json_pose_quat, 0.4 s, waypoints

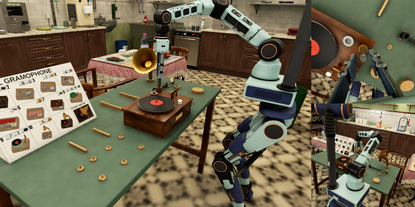R 520 286 202, 1 0 -100, 67 -74 1, 32. Base. Camera -4 1244 530, 45 -79 -42, -86 -50 3
{"arm": {"position": [0.520, 0.286, 0.202], "rotation": [0.003, 0.933, 0.360, 0.004], "gripper": 0.032}, "base": [0.000, 0.000, 0.000]}

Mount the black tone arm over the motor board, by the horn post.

{"arm": {"position": [0.538, 0.260, 0.229], "rotation": [0.005, 0.905, 0.425, 0.002], "gripper": 0.037}}
